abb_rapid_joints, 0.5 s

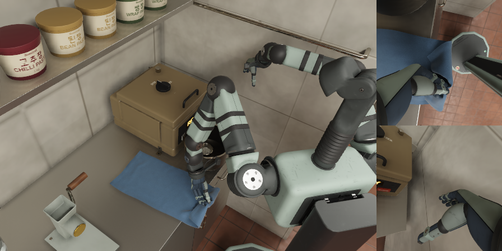R joints 143 -8 56 69 60 -27 -11, 561 35 365, 0 0 -100, 100 0 0, 81, tips 13 -10 103, 18 89 104, 3 90 105, -11 90 102. L joints 124 3 -30 135 -21 -18 -5, 192 277 53, -84 -27 -47, -45 -14 88, 0, tips 13 -32 106, 18 -42 106, 2 -39 106, -11 -38 103. Torso joints 773. Camera -389 519 1086, 69 -17 -71, -19 -98 5
T_ROB_R: MoveAbsJ [142.9,-8.0,55.6,69.0,60.4,-27.3,-10.6], vmax, fine, tool0;
T_ROB_R: g_MoveTo 80.6;
T_ROB_R: Set_thumb [12.5,-10.3,103.3];
T_ROB_R: Set_index [17.8,89.0,104.3];
T_ROB_R: Set_middle [3.3,89.6,105.3];
T_ROB_R: Set_ring [-10.6,89.9,102.2];
T_ROB_L: MoveAbsJ [124.3,2.6,-30.1,135.0,-21.2,-18.0,-5.1], vmax, fine, tool0;
T_ROB_L: g_MoveTo 0.0;
T_ROB_L: Set_thumb [12.9,-31.9,106.3];
T_ROB_L: Set_index [18.1,-42.4,105.5];
T_ROB_L: Set_middle [2.0,-38.6,105.6];
T_ROB_L: Set_ring [-11.0,-38.4,102.5];
Set_torso [772.8];

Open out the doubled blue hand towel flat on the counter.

T_ROB_L: MoveAbsJ [123.3,2.9,-29.5,134.6,-21.2,-17.2,-4.8], vmax, fine, tool0;
T_ROB_L: g_MoveTo 36.9;
T_ROB_L: Set_thumb [12.8,-14.7,103.9];
T_ROB_L: Set_index [17.6,-64.3,105.5];
T_ROB_L: Set_middle [3.6,-62.9,105.2];
T_ROB_L: Set_ring [-10.4,-60.7,102.5];
